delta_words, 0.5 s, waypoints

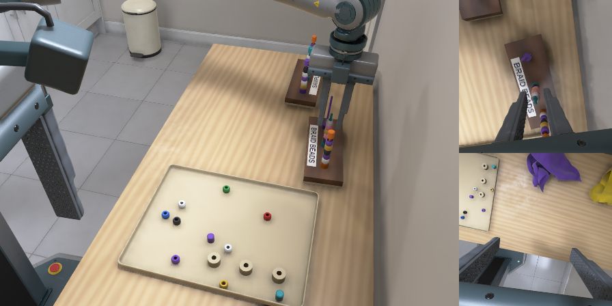R -161 286 171, 0 100 0, -18 0 -98, 128. L 227 555 715, 0 100 0, 95 0 -31, 30. Base. Camera 655, 0 68 74, 100 0 0

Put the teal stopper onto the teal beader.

R tipaway 0 L left 5 up 41 near 15 tipaway 0 B499501500
